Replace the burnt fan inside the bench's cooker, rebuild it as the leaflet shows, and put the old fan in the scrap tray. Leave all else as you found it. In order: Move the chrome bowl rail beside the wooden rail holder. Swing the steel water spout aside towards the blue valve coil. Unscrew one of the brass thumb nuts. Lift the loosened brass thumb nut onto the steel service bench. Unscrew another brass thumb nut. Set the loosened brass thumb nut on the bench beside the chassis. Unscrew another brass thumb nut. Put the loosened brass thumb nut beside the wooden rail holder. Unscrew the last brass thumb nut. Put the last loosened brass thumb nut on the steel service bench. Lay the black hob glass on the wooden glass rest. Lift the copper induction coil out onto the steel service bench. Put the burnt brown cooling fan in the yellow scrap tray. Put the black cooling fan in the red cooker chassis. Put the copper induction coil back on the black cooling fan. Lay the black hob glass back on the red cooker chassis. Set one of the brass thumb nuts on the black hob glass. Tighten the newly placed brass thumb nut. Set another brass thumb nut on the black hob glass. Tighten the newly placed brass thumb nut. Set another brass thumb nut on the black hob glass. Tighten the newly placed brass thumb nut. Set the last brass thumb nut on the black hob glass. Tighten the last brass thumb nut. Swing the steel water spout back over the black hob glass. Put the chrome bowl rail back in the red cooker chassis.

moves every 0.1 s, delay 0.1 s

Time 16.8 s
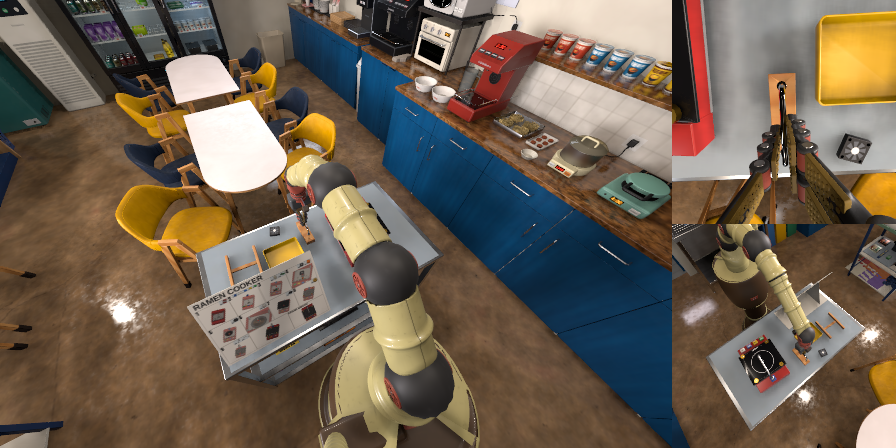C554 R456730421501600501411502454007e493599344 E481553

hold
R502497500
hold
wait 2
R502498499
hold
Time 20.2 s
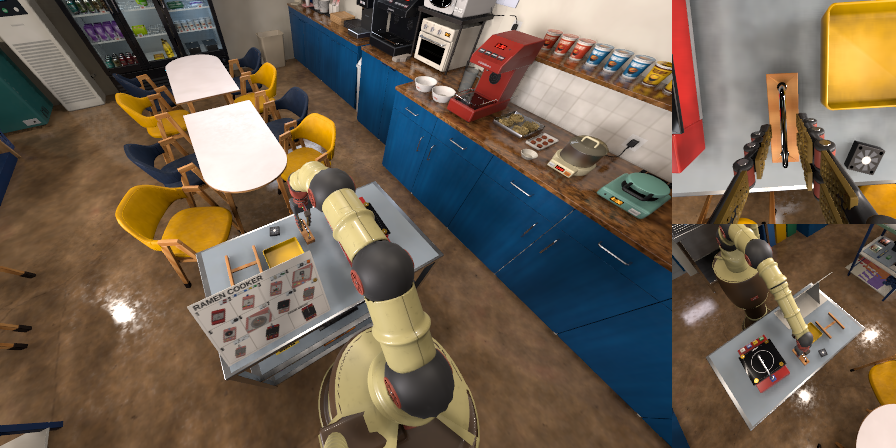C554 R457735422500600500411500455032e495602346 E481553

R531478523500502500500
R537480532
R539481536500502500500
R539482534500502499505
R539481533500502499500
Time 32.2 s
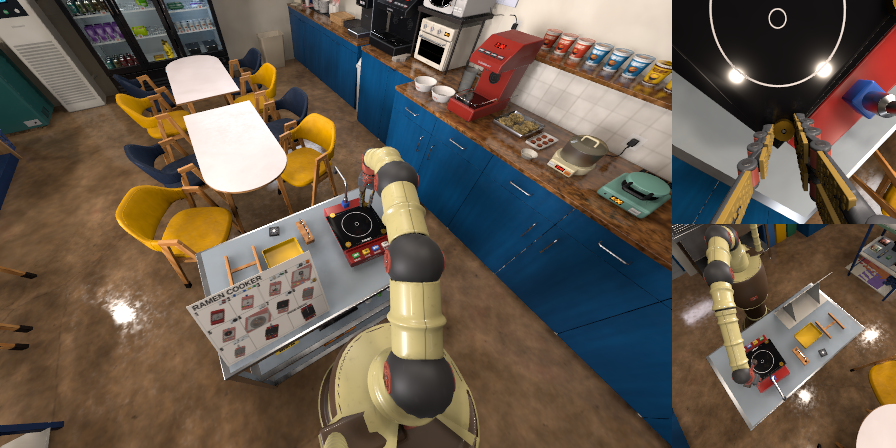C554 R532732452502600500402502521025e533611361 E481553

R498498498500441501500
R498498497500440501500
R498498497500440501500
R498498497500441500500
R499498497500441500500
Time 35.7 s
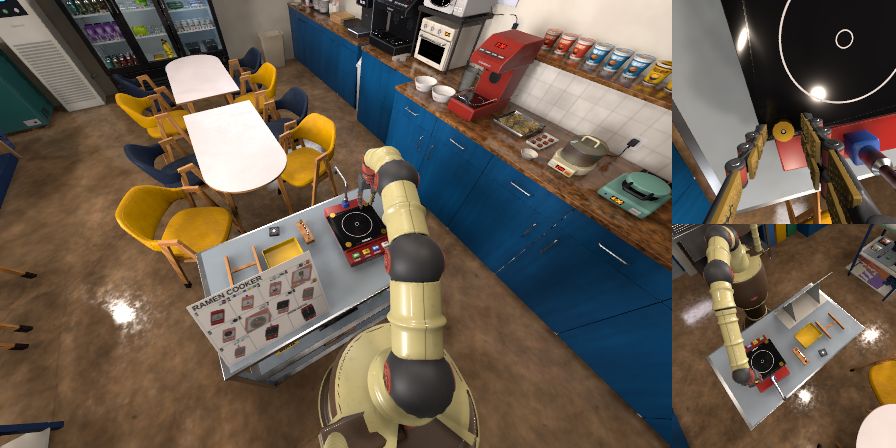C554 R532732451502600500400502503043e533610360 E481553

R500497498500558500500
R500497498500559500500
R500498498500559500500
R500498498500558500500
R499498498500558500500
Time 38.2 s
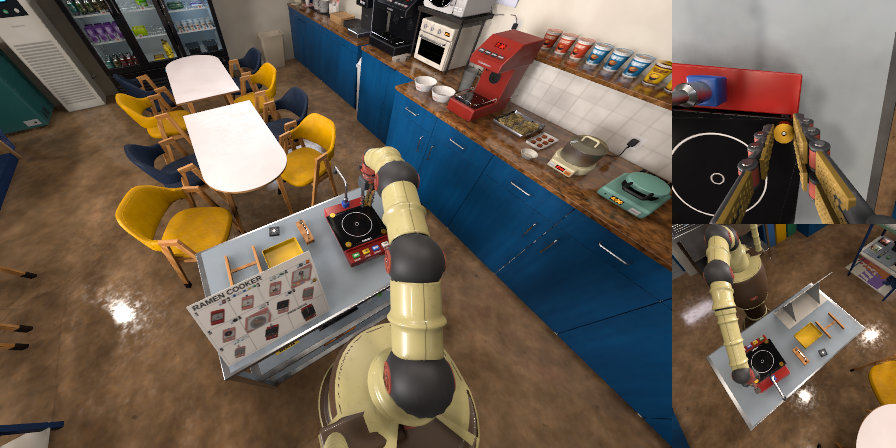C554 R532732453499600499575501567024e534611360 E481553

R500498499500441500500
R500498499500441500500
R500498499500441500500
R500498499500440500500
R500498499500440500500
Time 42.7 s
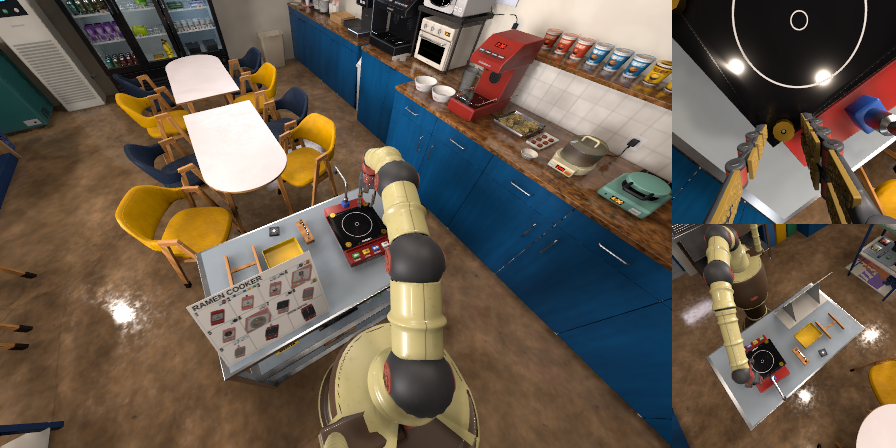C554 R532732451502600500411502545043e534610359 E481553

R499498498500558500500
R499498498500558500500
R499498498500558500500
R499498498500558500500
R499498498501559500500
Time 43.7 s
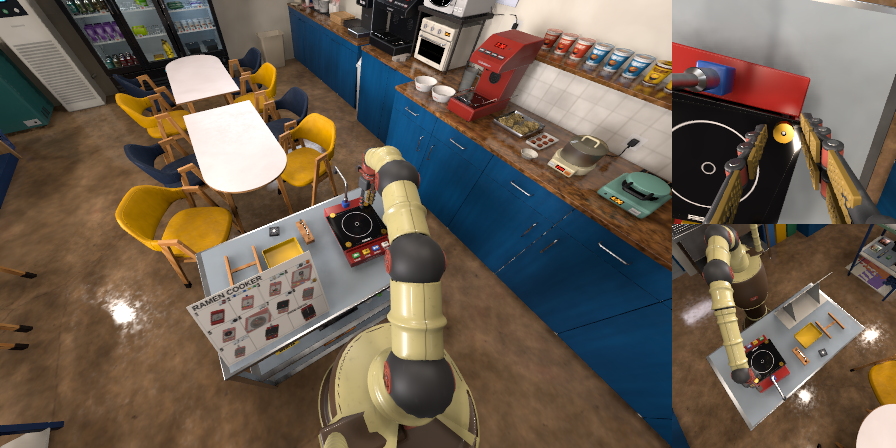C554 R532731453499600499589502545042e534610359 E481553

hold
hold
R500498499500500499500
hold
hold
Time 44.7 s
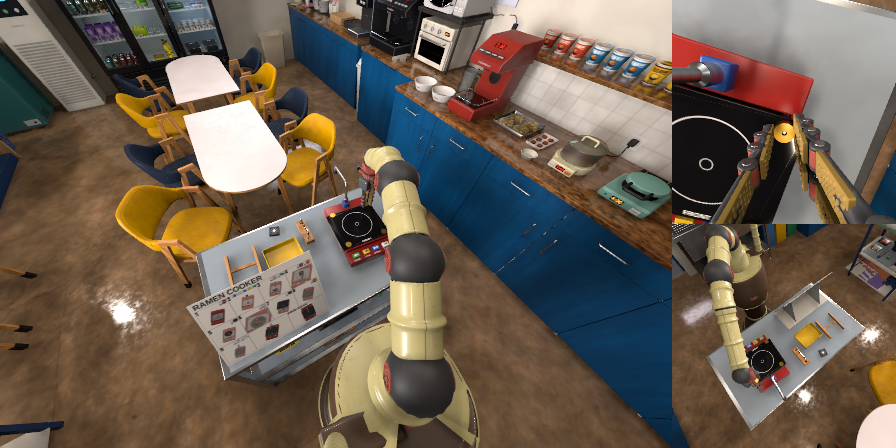C554 R532731453500600499558501581024e534610360 E481553

R500499501500441500500
R500499501500440500500
R500499501501440500500
R500499501501441501500
R500499500501441501500
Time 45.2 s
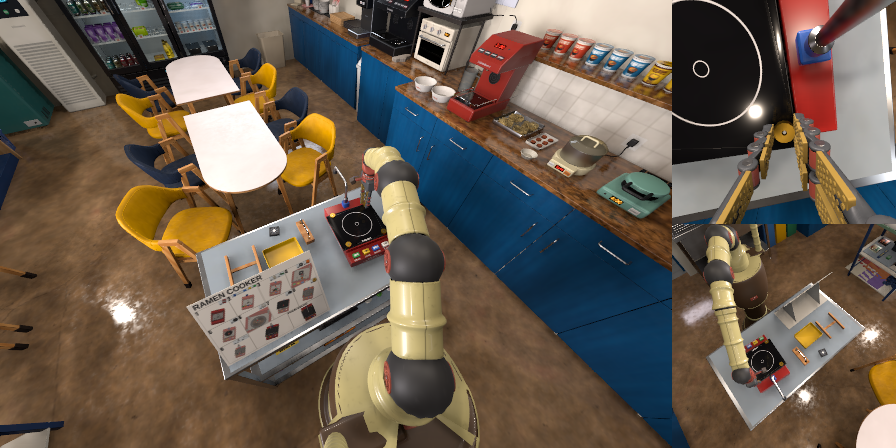C554 R531731452501600498453502588024e534611361 E481553

R500499501501440500500
R500498501501440500500
R499498501501441500500
R499498501501441500500
R499499500501440500500
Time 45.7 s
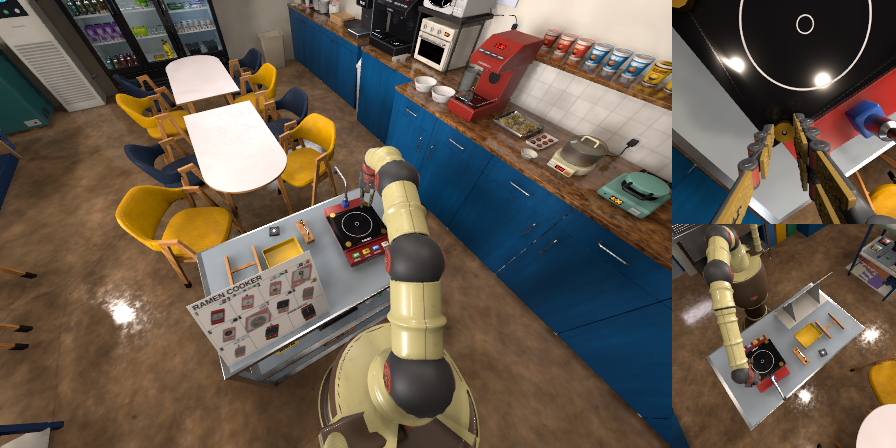C554 R532731451501600500400501498024e534610361 E481553

R499499500501440500500
R499498500501441500500
R499498499501441500500
R499498499501440500500
R499498499500440500500
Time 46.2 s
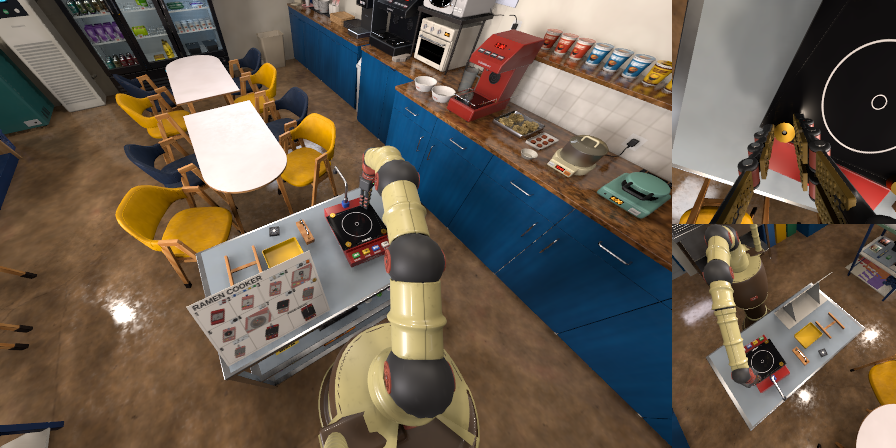C554 R533731452500600501458501409024e534610360 E481553

R499498499500441500500
R500498499500442500500
R500498499500442500500
R500498499500441500500
R499498499500441500500
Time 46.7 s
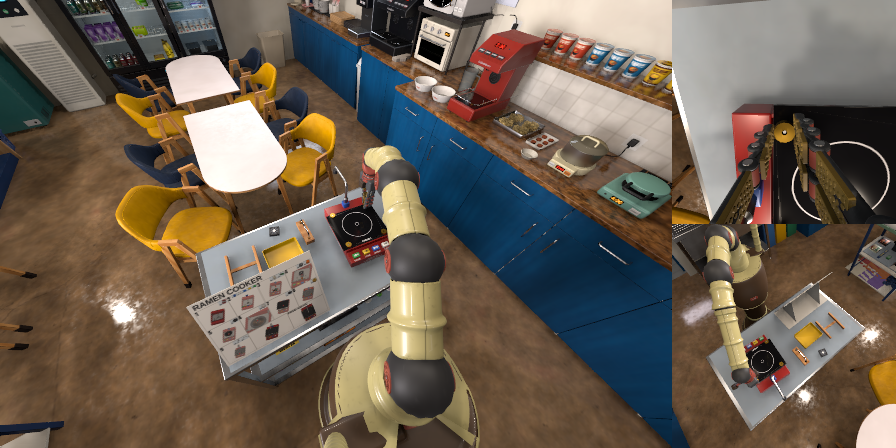C554 R533731453499600501562501422024e534610360 E481553

R499498499500446500515
R499498499500466500509
hold
hold
Re500512500
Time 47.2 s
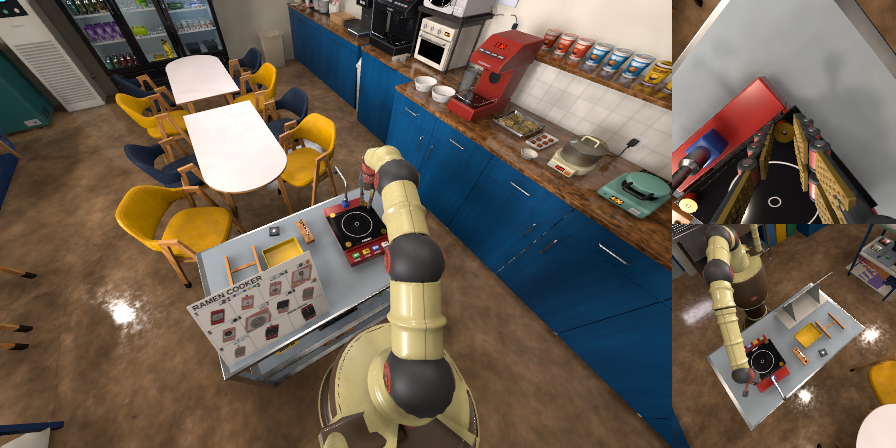C554 R533731453499600500597501474029e533610360 E481553

hold
R500497498500504500500
R500498498500524500500
R500499498500546500500
R499498498501555500500
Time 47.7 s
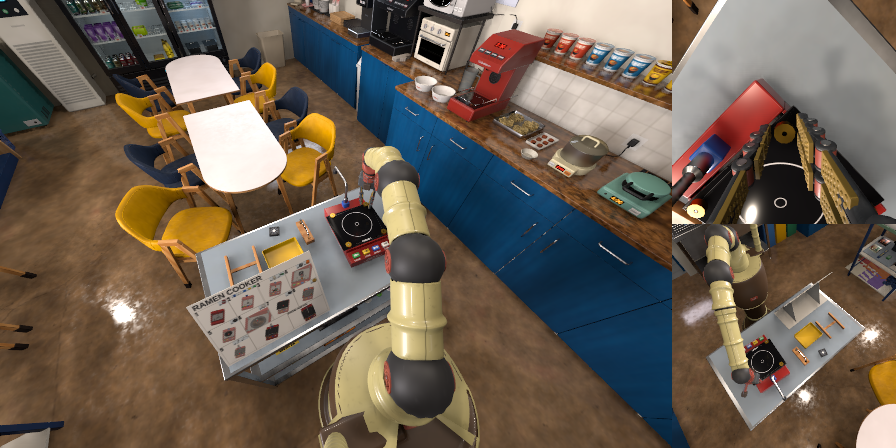C554 R533731453499600500587501451033e534610360 E481553

R499498499501557500500
R500497499500558500500
R500498498500558500500
R500498498500558500500
R499498498500557500500
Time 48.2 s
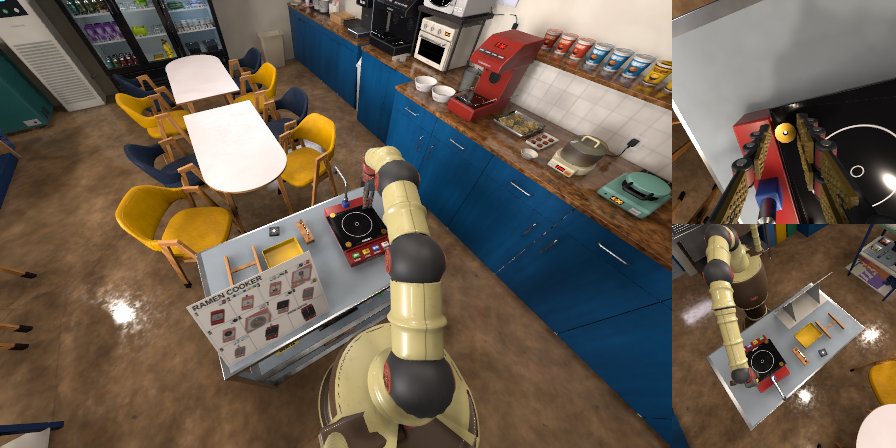C554 R533731452500600502497502400033e534610359 E481553

R499498498500557500500
R499498498500558500500
R500498498500558500500
R500497498500553500482
R499497498500533500500
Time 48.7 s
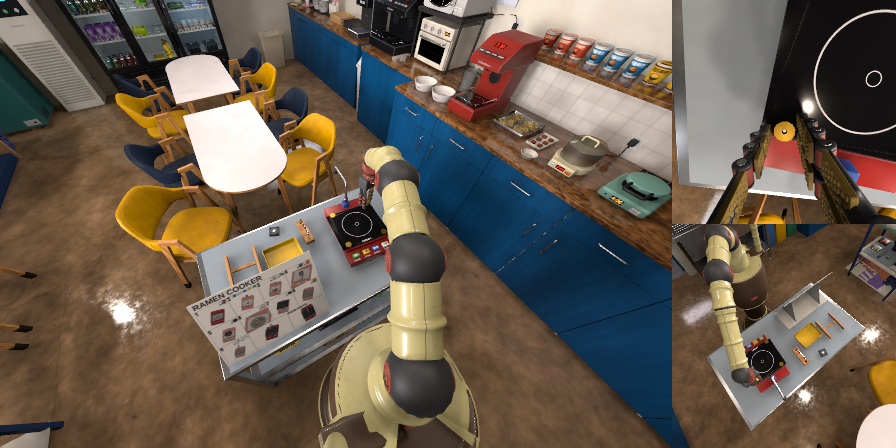C554 R532731451501600501410501456033e534610359 E481553

R499498498500512500500
hold
hold
hold
hold
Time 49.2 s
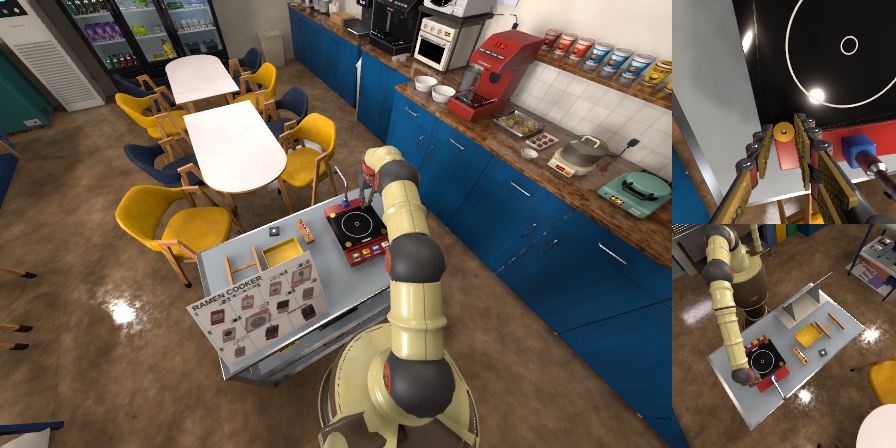C554 R532731451501600501403501474026e534610359 E481553

hold
hold
hold
R499497498500496500500
R499498498500476500500
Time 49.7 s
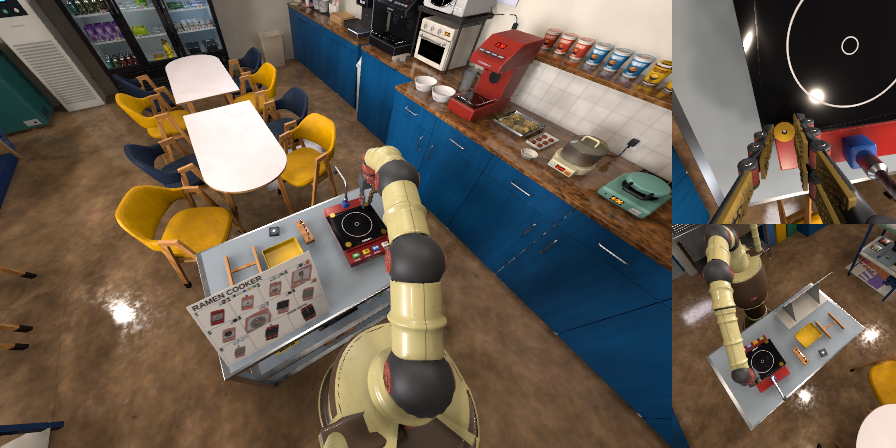C554 R532731451501600501404501473024e533610359 E481553

R499498498500454500500
R499498498500444500500
R499498498500443500500
R499499498500443500500
R499499498500442500500
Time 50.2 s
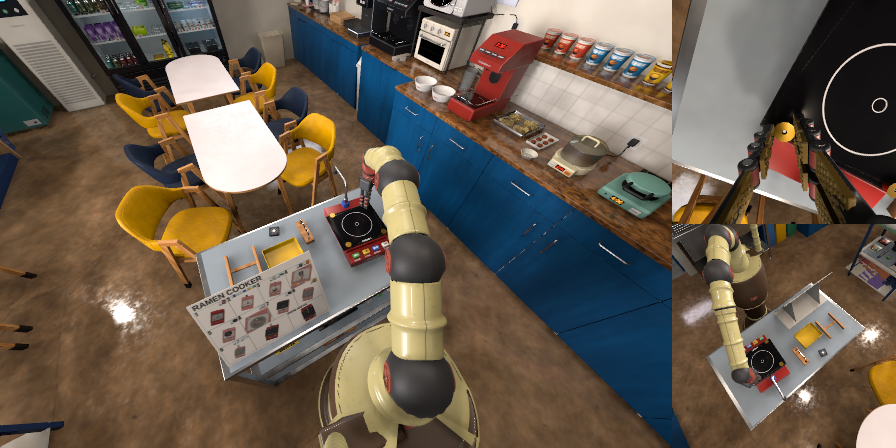C554 R533731451500600501460501408024e533610359 E481553

R500498498500442500500
R500498499500442500500
R500498499500443500500
R499498499501443500500
R499498499501442500500
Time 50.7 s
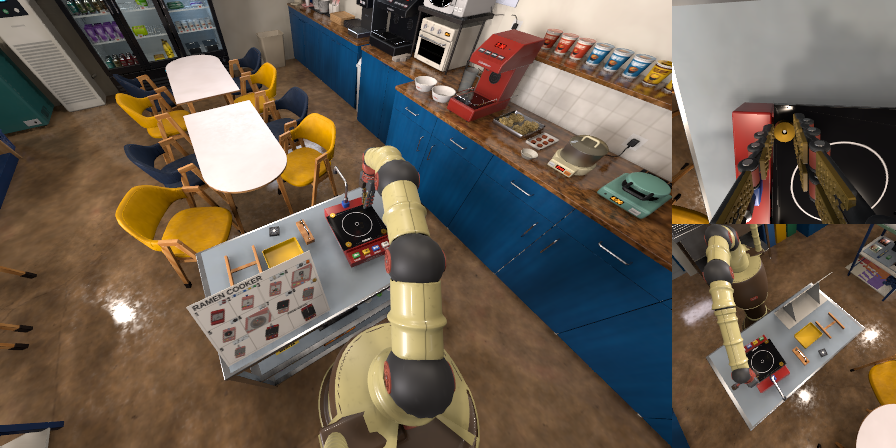C554 R533731453499600500563501422024e534610360 E481553

R499497499500446500500
R500494499500467500500
R500491499501488500500
Re499508501
R500495499
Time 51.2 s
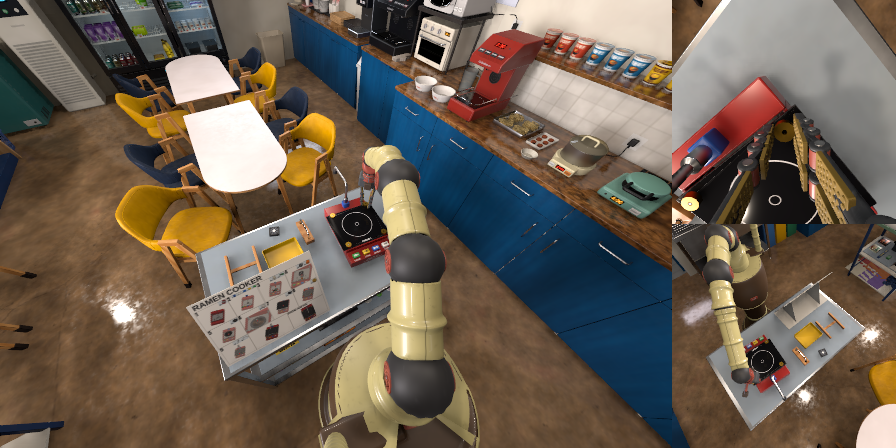C554 R533730453499600500597501475024e534609359 E481553

hold
hold
R501492499500503500500
R503487500500508500500
R508489502501518500500
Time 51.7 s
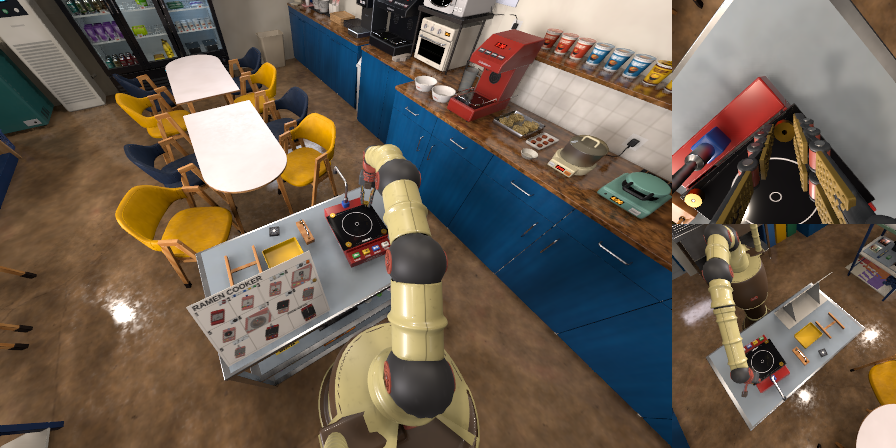C554 R533727453498600500595501470024e534608358 E481553

R513495504500529500500
R516501506500540500500
R518502509500547500500
R520503508500549500500
R521500509501549499500
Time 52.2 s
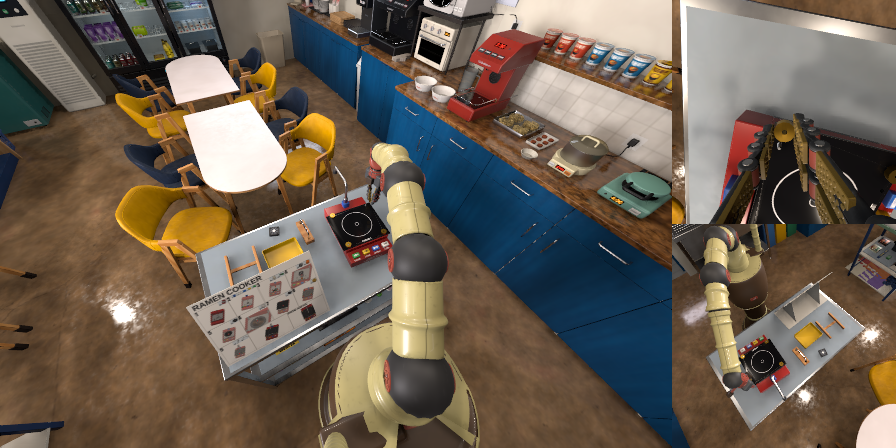C554 R543728457498600501549501413024e539613361 E481553

R519501507501550499500
R517502505500550500500
R515505505500550500500
R513509504500550500500
R510511503500550499500
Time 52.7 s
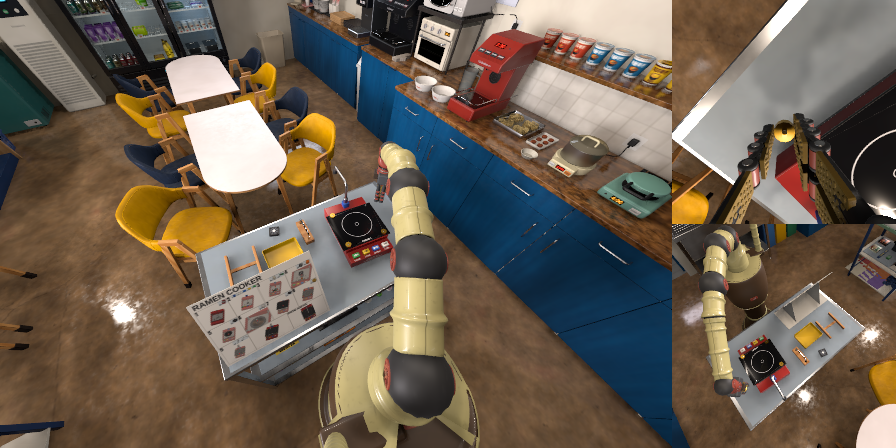C554 R552731460500600501457501410024e543621363 E481553

R507513502501550499500
R503515500501550499500
R501517498501548500500
R500520496500541500500
R499522496500532500500
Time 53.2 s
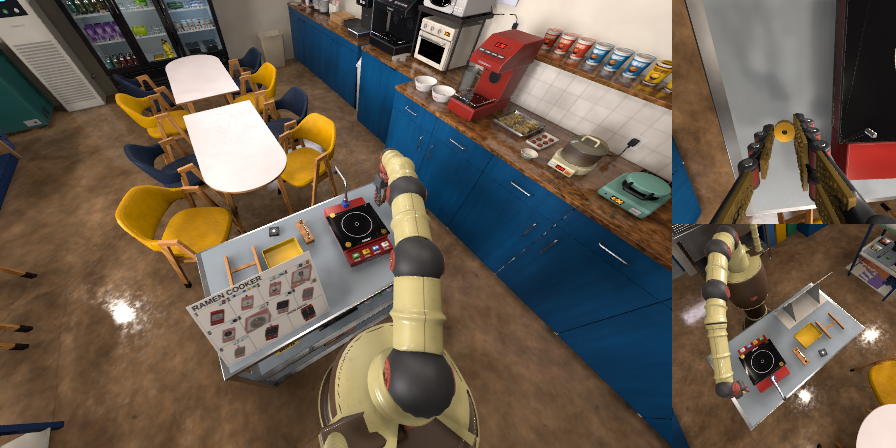C554 R553741461502600500403502476024e544630365 E481553

R499522498501519500500
R500519499501508500500
R500512499
R500505498500500500520
R499500498
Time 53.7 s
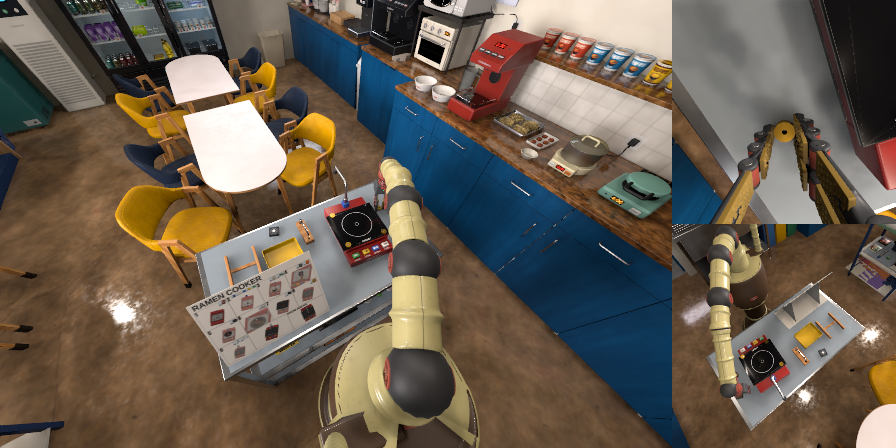C554 R553751461502600500400502494024e544638365 E481553

hold
hold
hold
hold
hold
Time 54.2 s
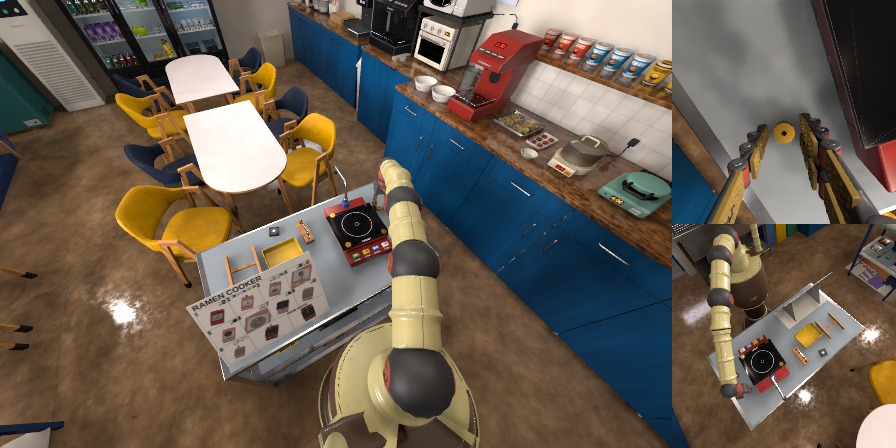C554 R553751461502600500400502494045e544639366 E481553

hold
hold
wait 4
R499497497
hold
hold
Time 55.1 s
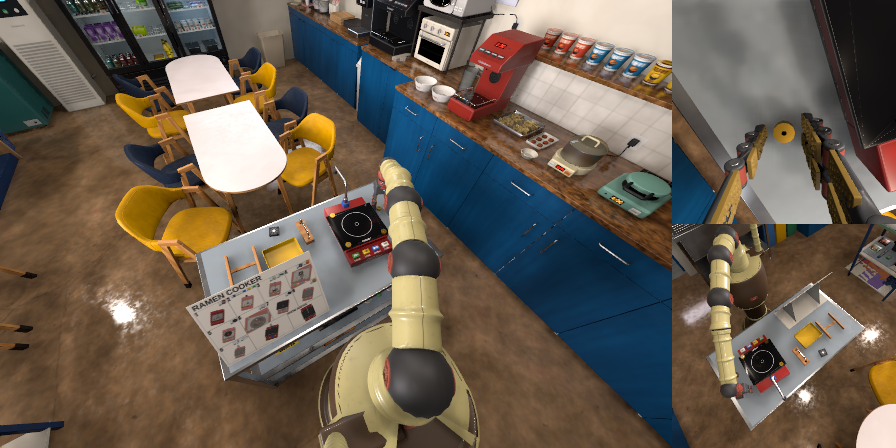C554 R553751461502600500400502494044e544638366 E481553

hold
R500487497500505500500
R500475498501511500500
R500467498501524500500
R500467494500537500500
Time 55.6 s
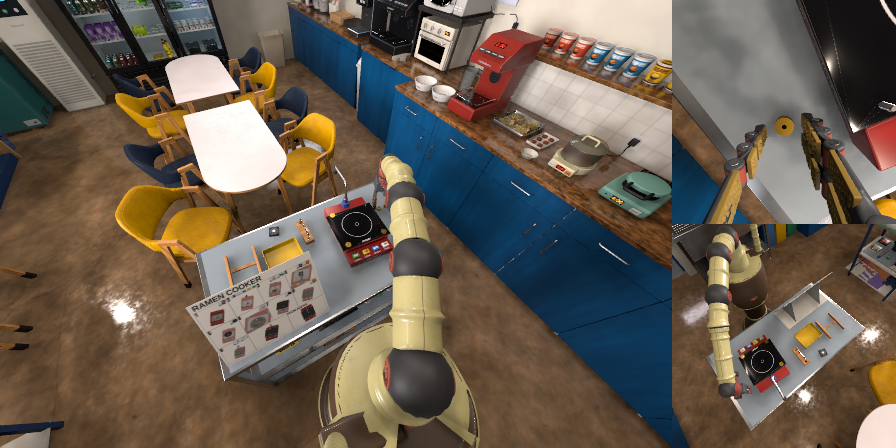C554 R553743461502600501401501513044e544630365 E481553

R499471487499545500500
R498475481500548500500
R498481474500550500500
R498484469500550500500
R498487464499550501500
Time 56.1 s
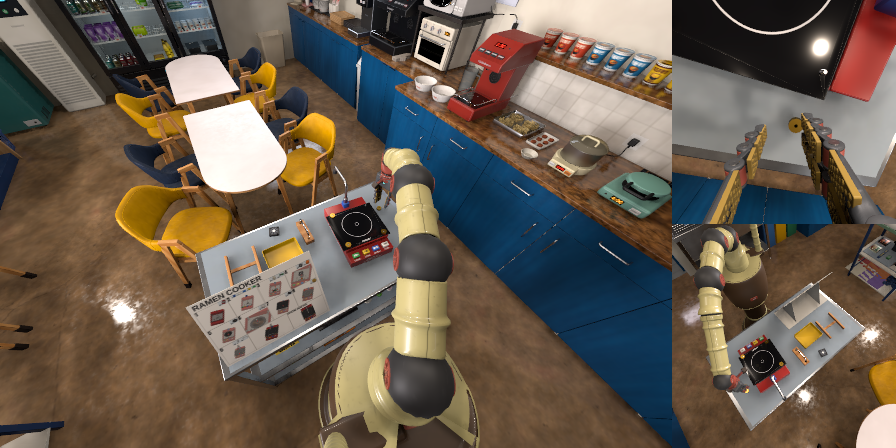C554 R552732451501600500449501586044e544610359 E481553

R498488462499551501500
R498489461499551500500
R497491462499550500500
R497491463499550500500
R498490464499550500500
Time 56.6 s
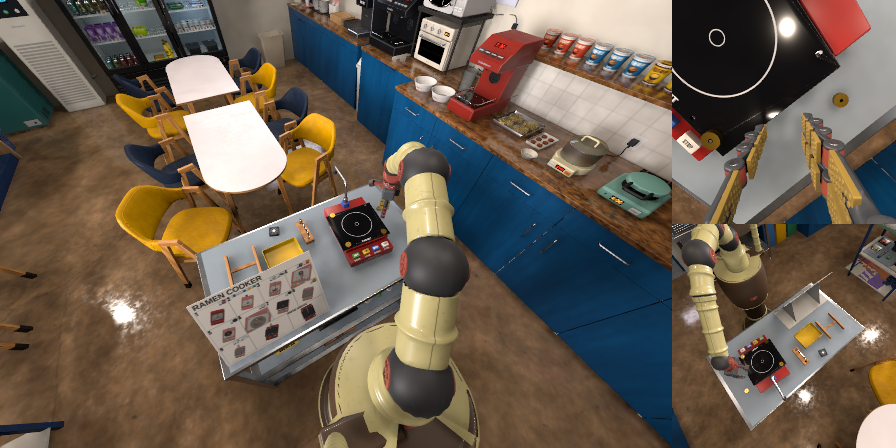C554 R551727432500600499541501591044e544592349 E481553

R497490463500550500500
R496491462499550500500
R496493464499546500500
R496497469499540500500
R497506478499528500500
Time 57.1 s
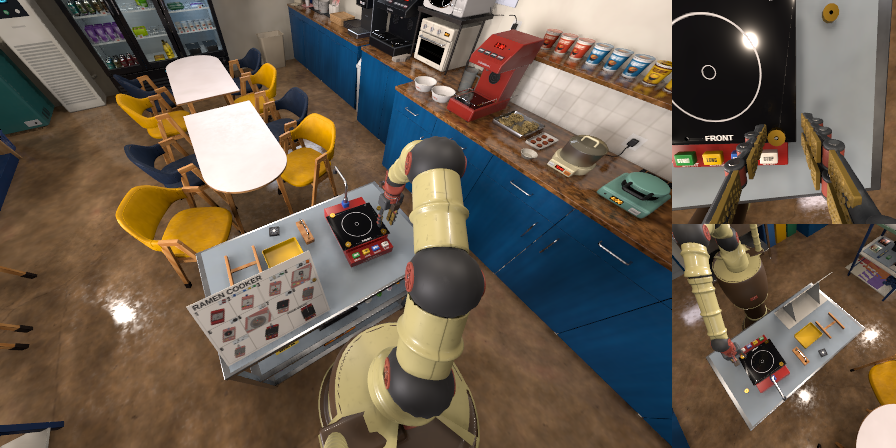C554 R550724415499600500597501526044e543580340 E481553

R499515488500516500471
R500519494500507500500
R500517497
R499509497
hold
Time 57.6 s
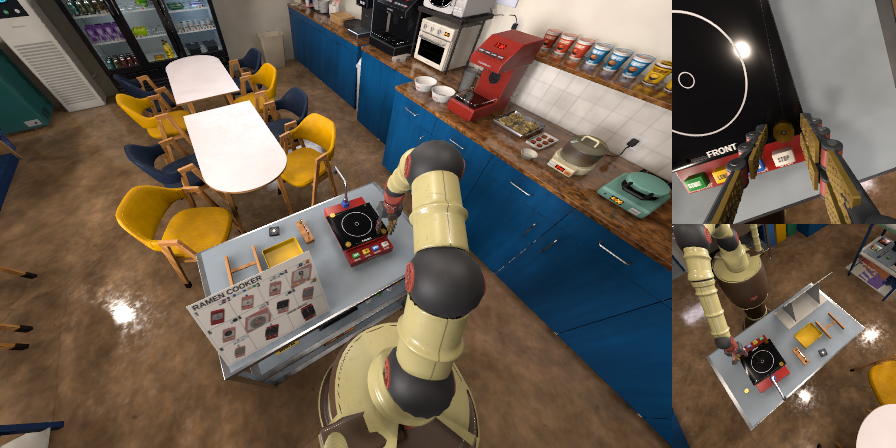C554 R550733411499600499599501511035e543584341 E481553

R499497498
Re500509500
hold
hold
R499497499500475500500
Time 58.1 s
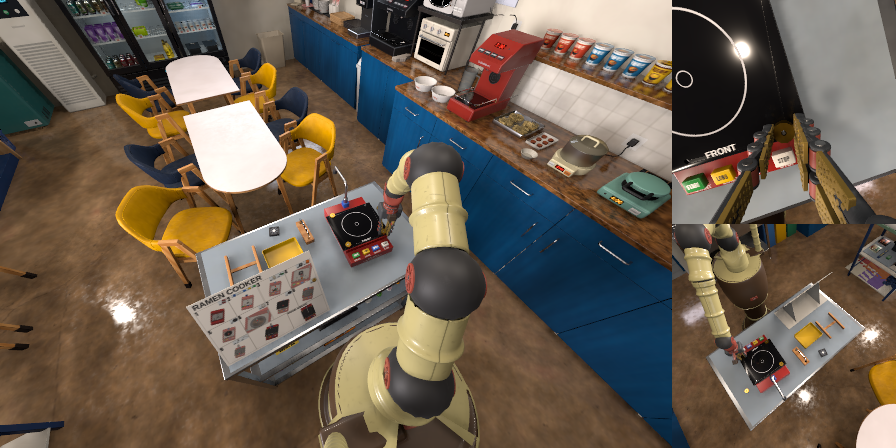C554 R550733411499600500599501511025e543584340 E481553

R499497500500450500500
R499496500500442500500
R499496500500441500500
R499496500500441501500
R499496500500441501500
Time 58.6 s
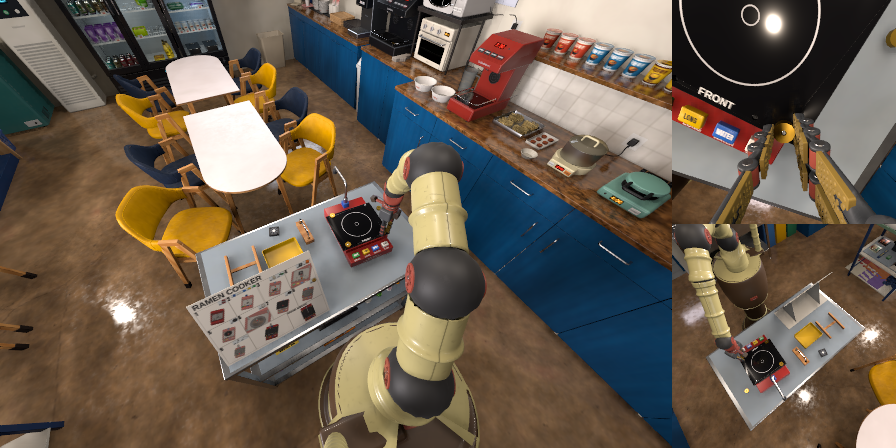C554 R549733411500600498541501591024e543584341 E481553

R498495500500441500500
R498495499500441500500
R498495499500441500500
R498495499500441500500
R498495499500441500500
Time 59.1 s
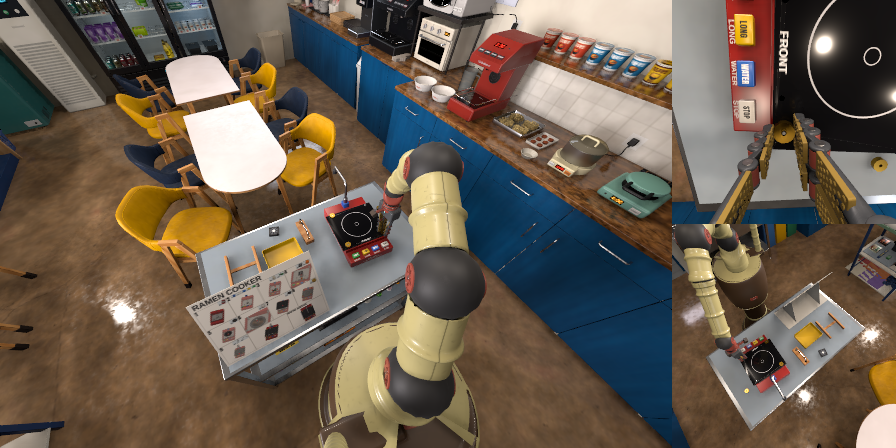C554 R549733410502600499436501577024e543584340 E481553

R498495499500441500500
R498495498499442500500
R497494498499442500500
R497494497500441500500
R497494497500441500500
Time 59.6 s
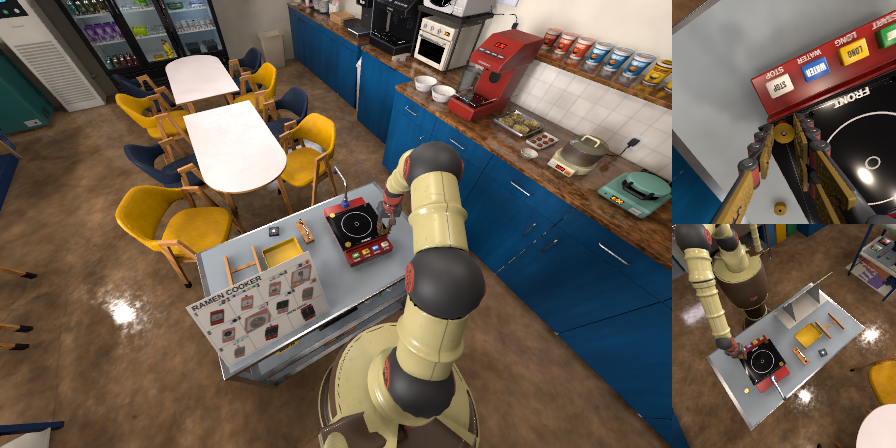C554 R550733409502600501403502477024e542584340 E481553

R498494497500441500500
R498494497499441500500
R498494497499441500500
R499494497500441500500
R499494497500441501500
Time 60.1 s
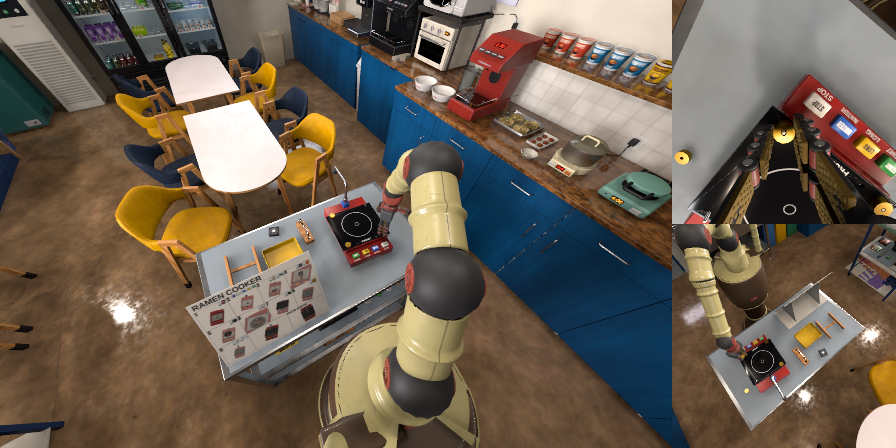C554 R550733409500600502478502402024e542583339 E481553

R500494498499441500500
R500494498500441500500
R500494499500441500500
R500494499500441500500
R500494499500446500515
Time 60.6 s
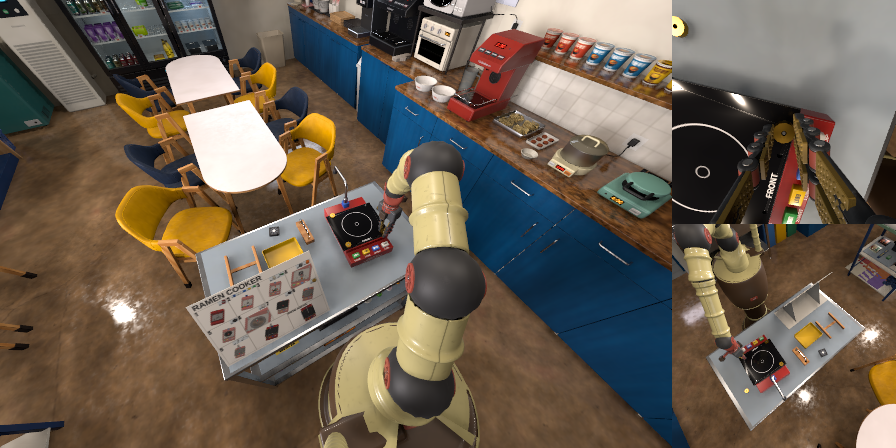C554 R551733410499600501578501437024e543584340 E481553

R500494499500466500509
hold
hold
R499494499500500500500
hold
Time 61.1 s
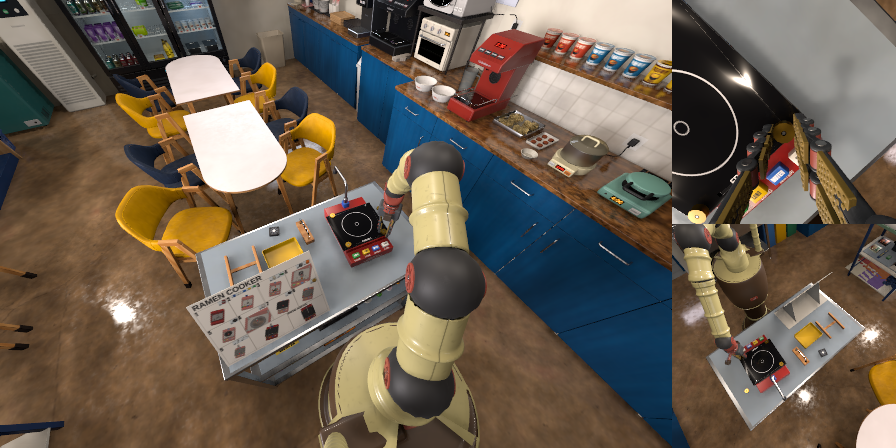C554 R551732410499600500593501463032e543583340 E481553

R499496498
hold
R500500499500504500510
R499500499500525500500
R499499498500547500500
